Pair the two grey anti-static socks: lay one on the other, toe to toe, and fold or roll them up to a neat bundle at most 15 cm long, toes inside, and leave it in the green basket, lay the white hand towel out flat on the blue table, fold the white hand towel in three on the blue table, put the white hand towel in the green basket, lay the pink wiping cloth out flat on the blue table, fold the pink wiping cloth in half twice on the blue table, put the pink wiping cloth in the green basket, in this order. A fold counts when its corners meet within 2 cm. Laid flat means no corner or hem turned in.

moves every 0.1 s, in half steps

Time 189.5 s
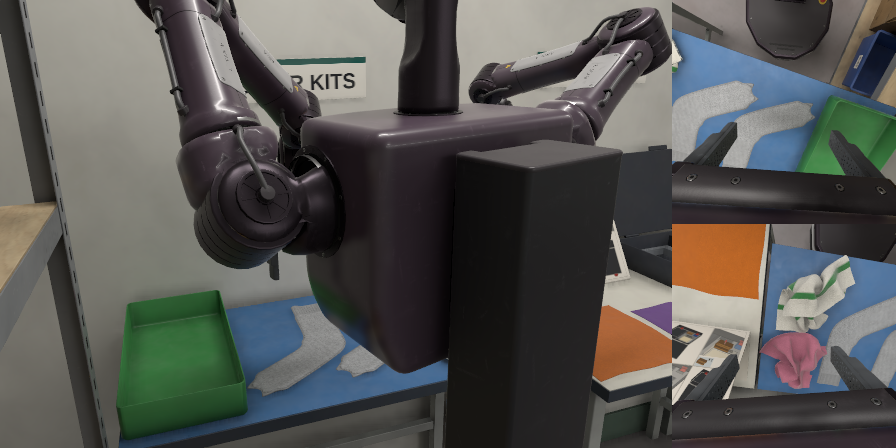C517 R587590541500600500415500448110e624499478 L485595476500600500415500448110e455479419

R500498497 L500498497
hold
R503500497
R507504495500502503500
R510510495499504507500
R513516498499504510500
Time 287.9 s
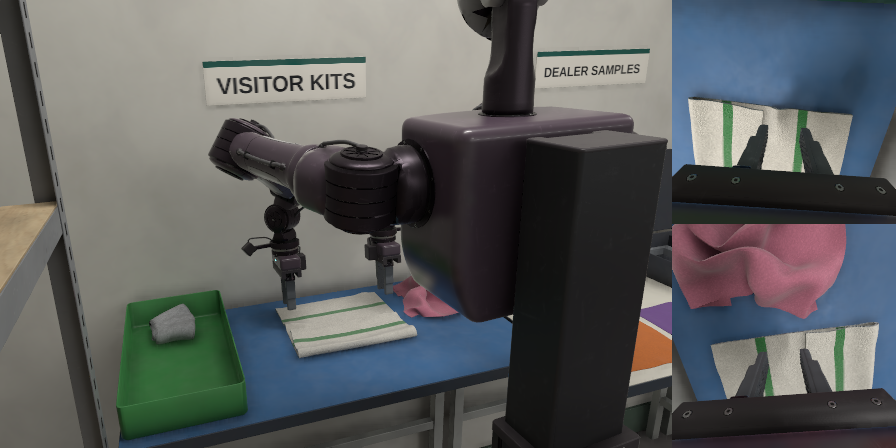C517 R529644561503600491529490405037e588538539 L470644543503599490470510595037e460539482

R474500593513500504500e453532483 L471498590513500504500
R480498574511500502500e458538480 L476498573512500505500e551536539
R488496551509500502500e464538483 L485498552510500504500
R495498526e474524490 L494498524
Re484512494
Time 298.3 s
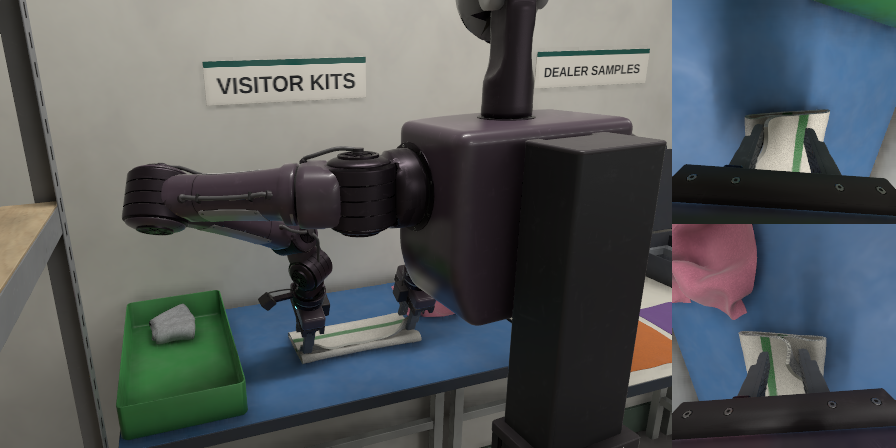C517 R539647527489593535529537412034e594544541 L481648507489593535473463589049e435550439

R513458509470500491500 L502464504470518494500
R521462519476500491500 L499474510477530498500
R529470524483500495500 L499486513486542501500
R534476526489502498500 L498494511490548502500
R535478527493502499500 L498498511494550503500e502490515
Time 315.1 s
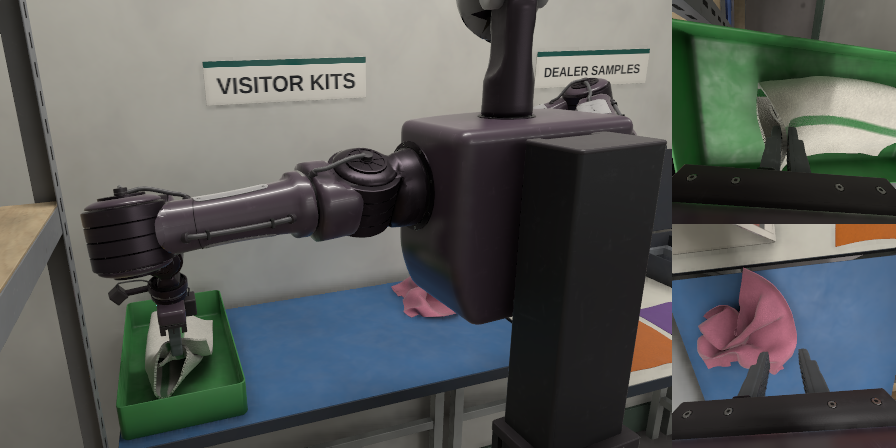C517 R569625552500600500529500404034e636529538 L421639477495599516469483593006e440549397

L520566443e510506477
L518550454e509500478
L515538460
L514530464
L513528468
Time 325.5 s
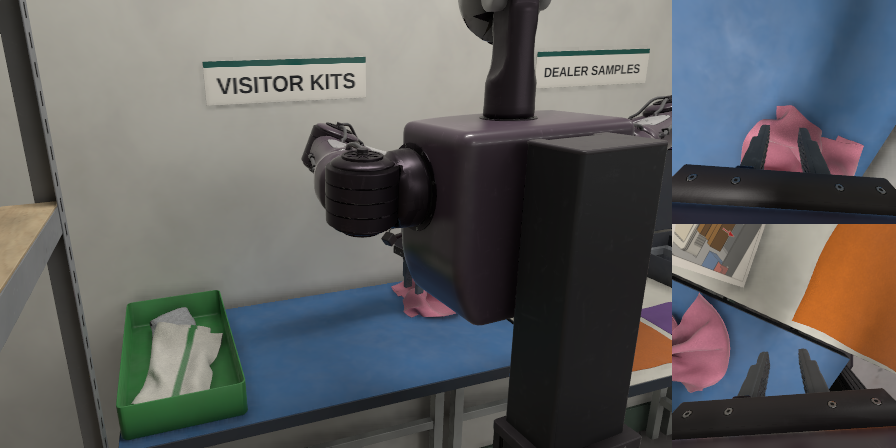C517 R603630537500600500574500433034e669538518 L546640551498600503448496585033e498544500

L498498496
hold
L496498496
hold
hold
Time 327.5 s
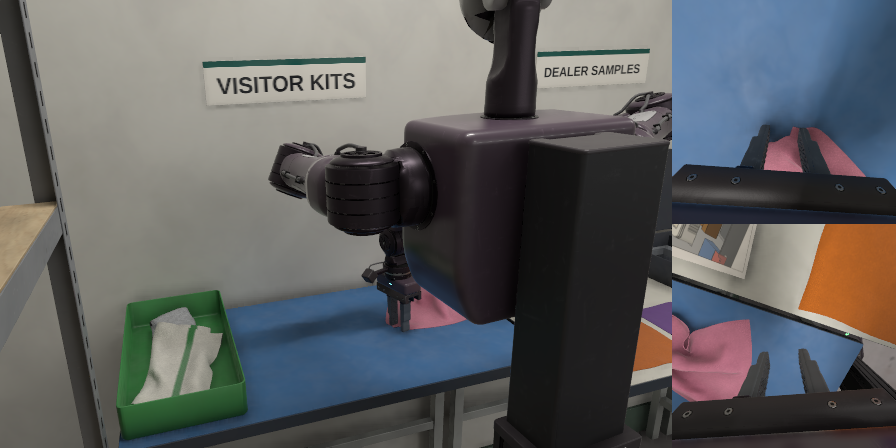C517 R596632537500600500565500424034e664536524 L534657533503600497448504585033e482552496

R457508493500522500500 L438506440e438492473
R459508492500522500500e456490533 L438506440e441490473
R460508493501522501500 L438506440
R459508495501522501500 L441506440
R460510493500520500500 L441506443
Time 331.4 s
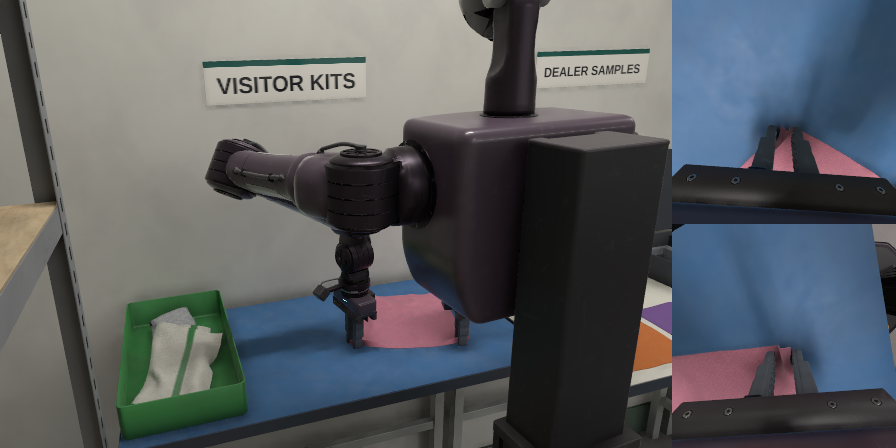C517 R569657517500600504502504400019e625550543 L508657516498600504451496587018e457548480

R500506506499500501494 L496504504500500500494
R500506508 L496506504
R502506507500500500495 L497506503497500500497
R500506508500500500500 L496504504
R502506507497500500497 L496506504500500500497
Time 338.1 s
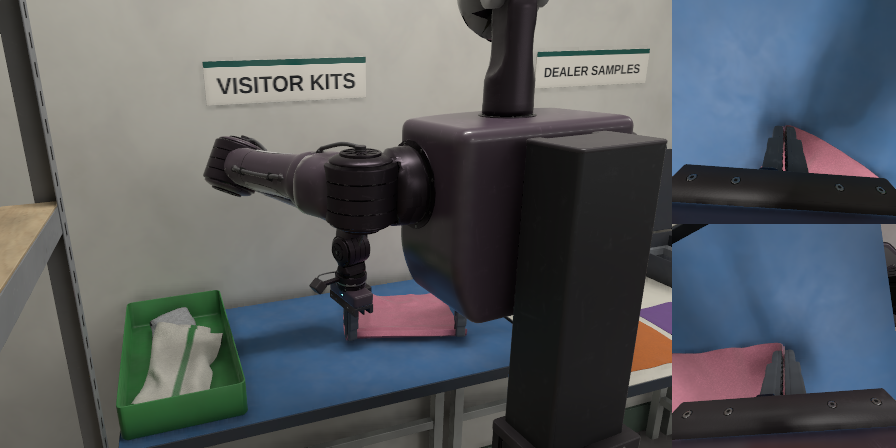C517 R568655521500600503502503400003e628548543 L506655519498600503451496587003e457546480

R497476500500498500500e496480502 L499476499499500499500e501482501
R492450506 L494452500
R482428511499494499500 L484430499499504499500
R472416515497492500500 L476416497500506500500
R465408520500488500500 L469408496501508501500
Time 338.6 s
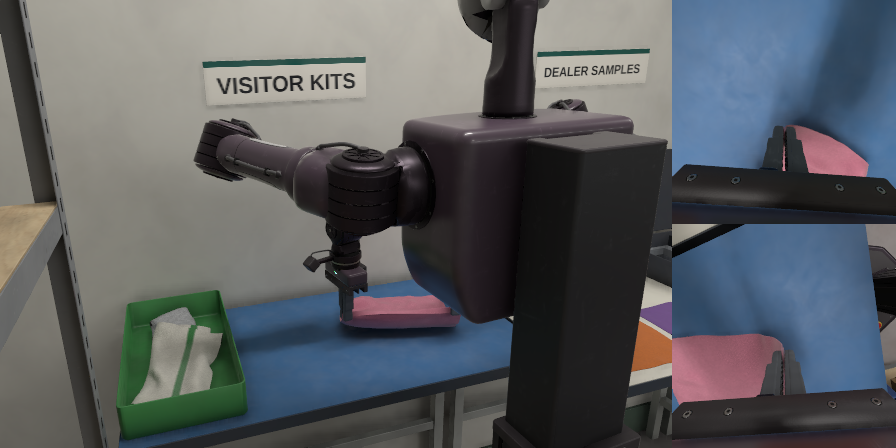C517 R565640523499600502506502400003e628539542 L503640519499600503454497589003e453537475

R461406524503486500500e481440494 L466408496501510501500e479448461
R457408529506486500500e473422488 L463408499504510501500e481448458
R456412533507486501500e474428484 L460412502506508503500e484452458
R455420543509486502500e474434481 L460420514507508504500e496444463
R454430556511488502500e471438478 L457430531509508505500e502450474
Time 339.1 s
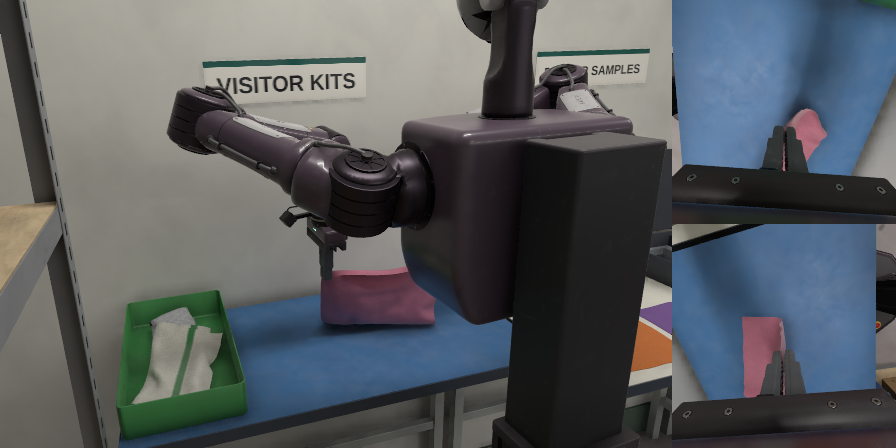C517 R553615533498600507520508402003e622520539 L493615521498600508462492592003e448522463

R450438568514490502500e470454483 L455438546512506505500e502468483
R449444576516490504500e470470488 L455442554514506505500
R449446578517490505500e471476490 L454446558516506506500
R451448580517492505500e470480491 L456448563517506508500
R455452584519494506500e469486493 L459452568517504508500
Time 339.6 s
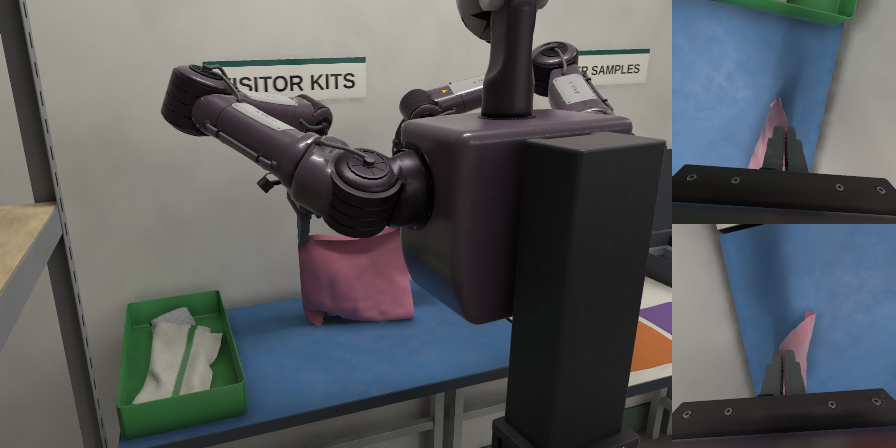C517 R538600554494598521528522407003e614510535 L480600536493597521468478592003e449515458

R460458588521494506500e470492494 L461458578517502508500
R464466592521496506500e470498497 L464466586520502508500
R468472590519500506500e469502498 L470472589520500508500
R475478575516500506500 L476478573517500505500e513512531
R484484556514500505500e482512505 L482482554513500504500
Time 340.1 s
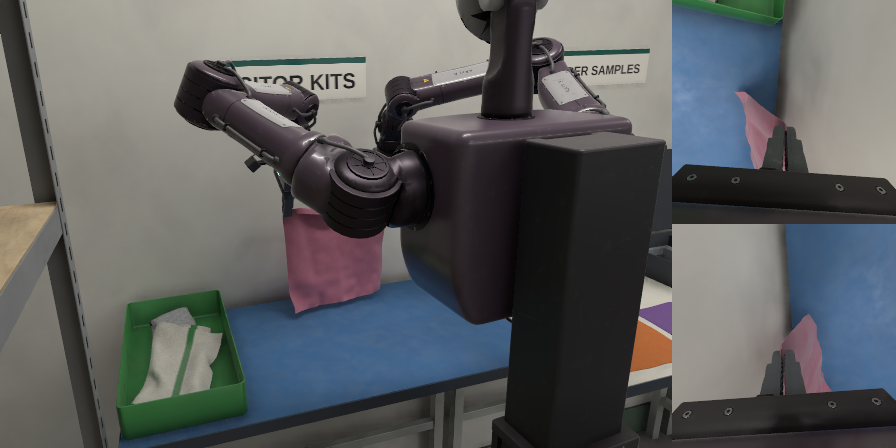C517 R528591578488592537529539412003e606508533 L470591559488592537471461587003e452515464

R493492526e490514507 L493490526
R502496504e493510505 L500494506
hold
R503498497 L503498497501500501500
hold
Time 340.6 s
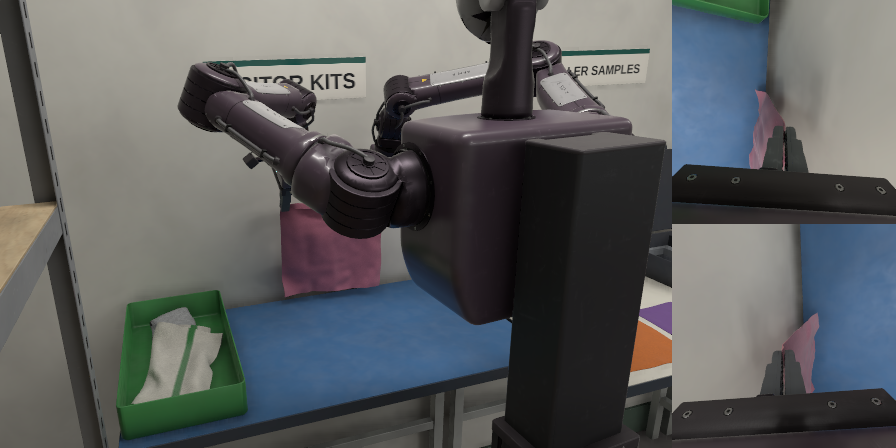C517 R527589582487591540528542414003e606510534 L468589563487591540472458586003e453515465

hold
hold
hold
L504498498
R504500496 L506498497
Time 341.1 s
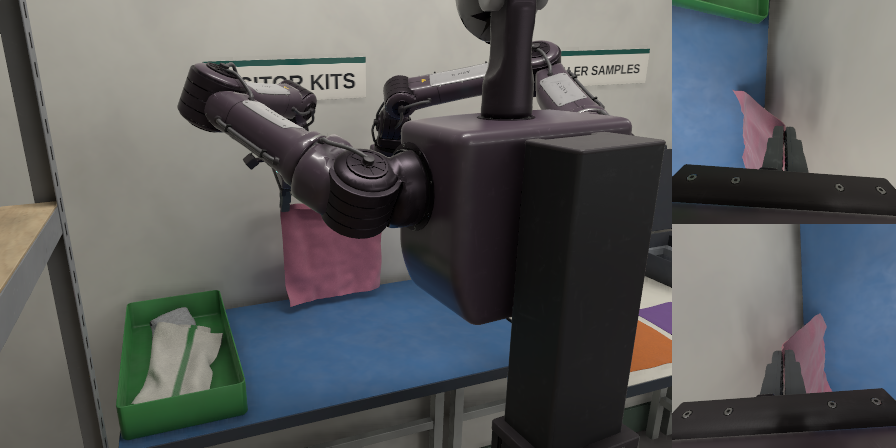C517 R527590582487591540528542414003e606510534 L468590563487591540472458586003e453515465

hold
hold
hold
R501498499
hold
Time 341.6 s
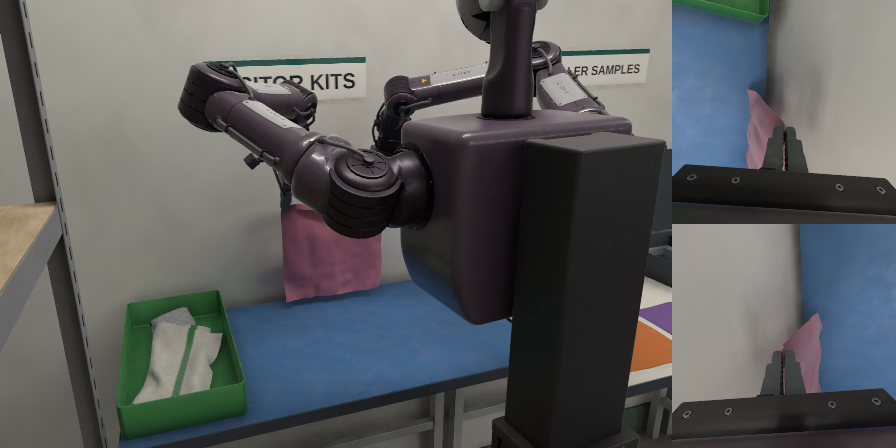C517 R527590582487591540528542414003e606510534 L469590563487591540472458586003e453515465

hold
hold
hold
hold
hold
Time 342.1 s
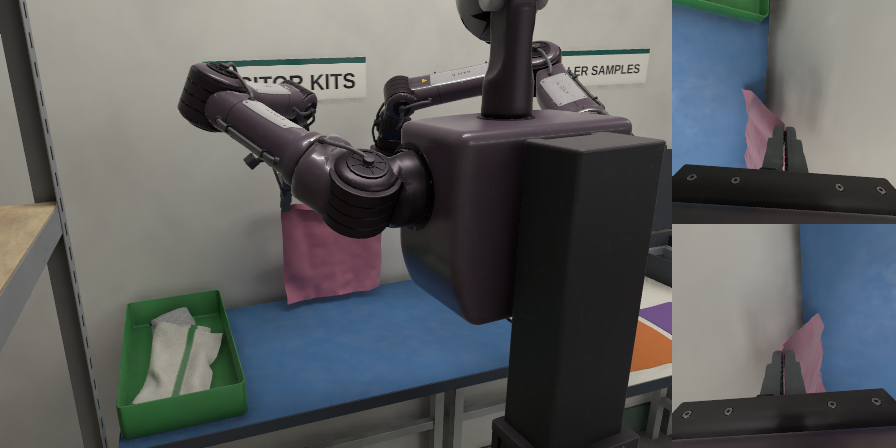C517 R527590582487591540528542414003e606510534 L469590563487591540472458586003e453515465

hold
hold
hold
hold
hold
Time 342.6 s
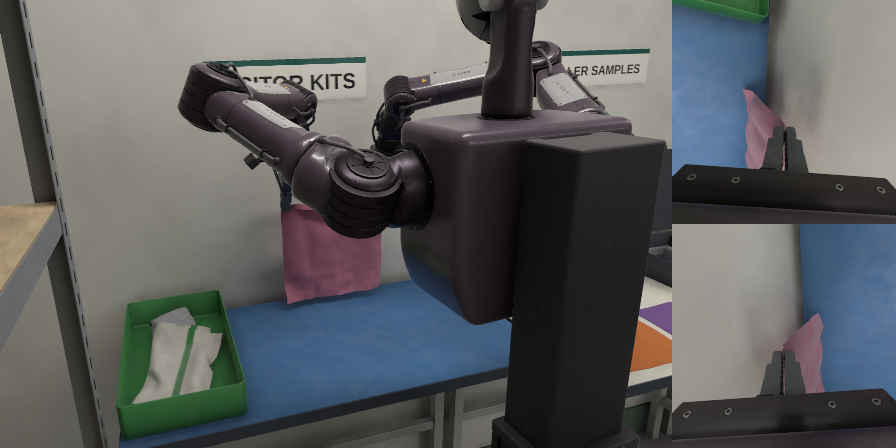C517 R527590582487591540528542414003e606510534 L469590563487591540472458586003e453515465

hold
hold
hold
hold
hold
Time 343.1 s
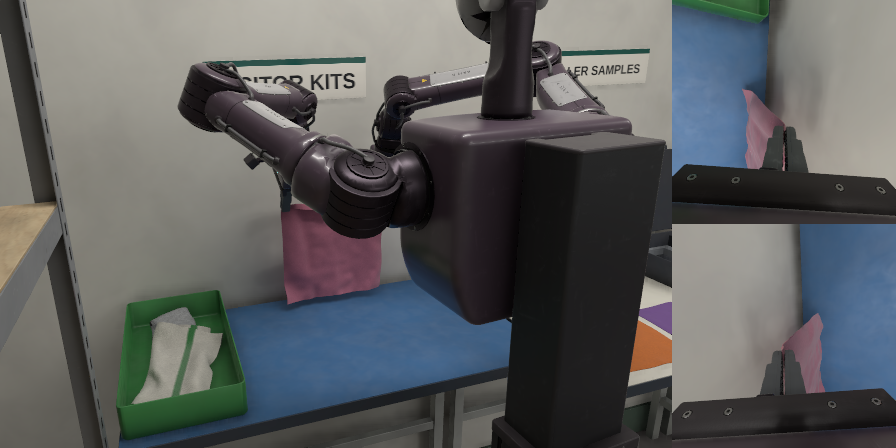C517 R527590582487591540528542414003e606510534 L469590563487591540472458586003e453515465

hold
hold
hold
hold
hold
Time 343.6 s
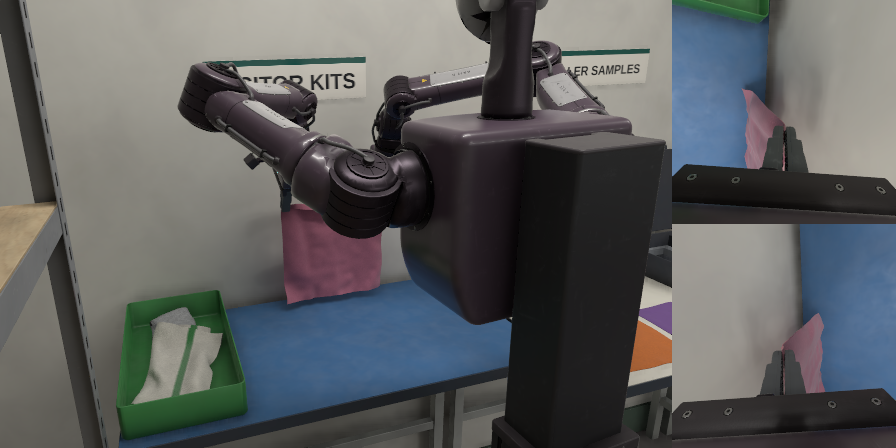C517 R527590582487591540528542414003e606510534 L469590563487591540472458586003e453515465

hold
hold
hold
hold
hold
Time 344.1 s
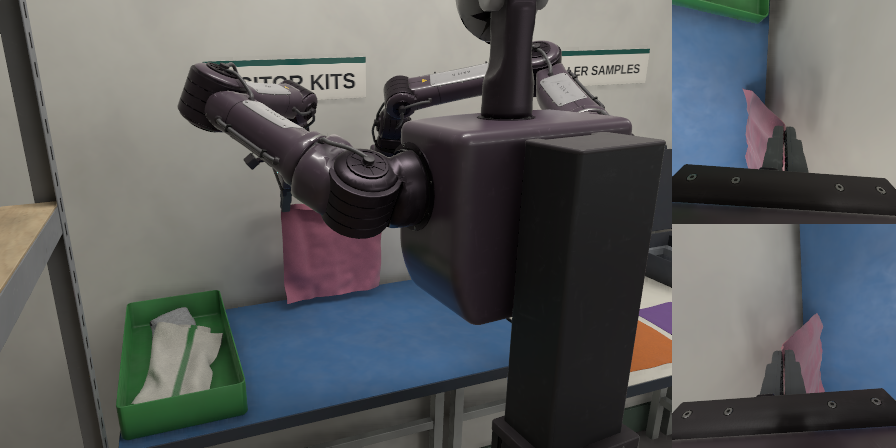C517 R527590582487591540528542414003e606510534 L469590563487591540472458586003e453515465

hold
hold
R508510483 L508510483
R513522466 L513522466
R518528448 L518528448
R522532435 L522532438
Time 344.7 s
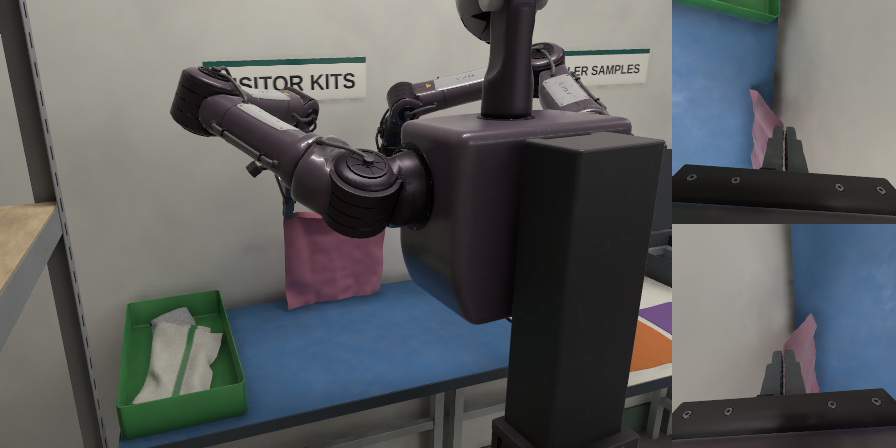C517 R529594575487591540528542414003e609511535 L471594556487591540472458586003e450517462

R524538433503500500500 L523538431503500500500
R526546431e506508505 L524546430504500501500e475518468
R524556430504500501500e499512507 L523556431504500501500e479520473
R524564433506500503500e490520510 L524564433504500501500e481526477
R523568434506500503500 L524568433506500503500e481532480
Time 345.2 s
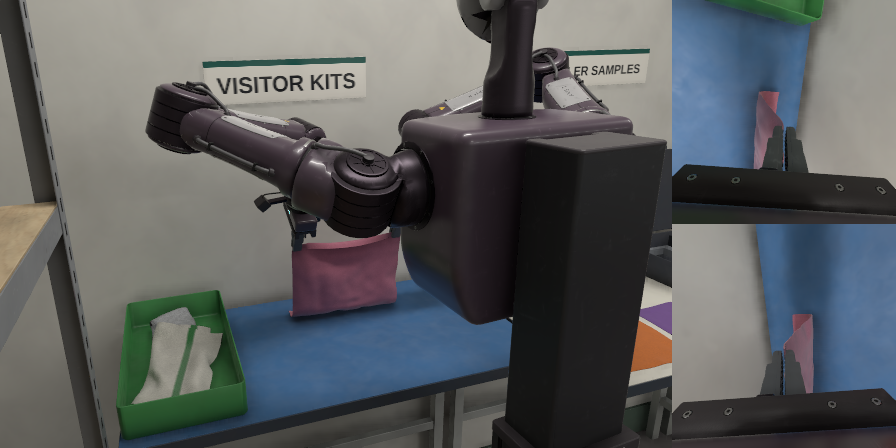C517 R536608557486589544528546416003e611514537 L477608537486589543472454584003e443523453

R521568433507500501500 L523568434509500502500e482534481
R523570431507500501500 L524568433507500501500
R523570431506500503500 L523568431506500503500e482550484
R523570434506500503500 L523570434506500503500e482564481
R524572435504500501500 L522572435e485568475
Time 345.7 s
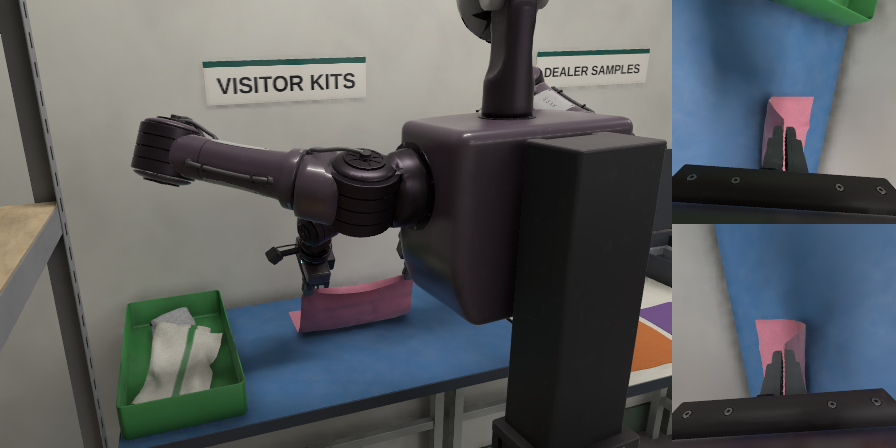C517 R541628538484586549527551419003e599523539 L483628519484586549473448581003e438535447

R523574437 L523574437e488566478
R522574438501500501500 L523574437503500500500e487566464
R523570440 L523570440e492568449
R522564441 L520564443e495556449
R519552450 L518552451e498544452
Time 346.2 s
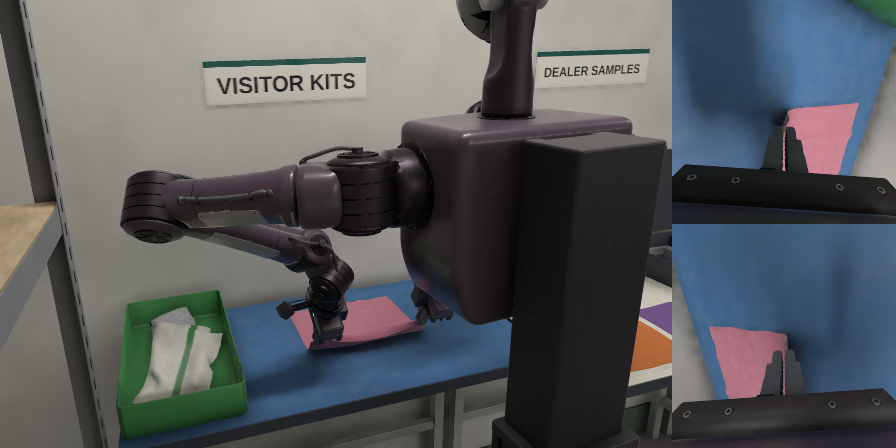C517 R547648521483585550526553419003e582540537 L489648502484585550473447581003e435553436

R515540460 L515540460e501534460
R513528468 L512528470e503522473
R510518477500500500511 L508516480501502501510e501510484
R505508488 L505506488e501504493
hold
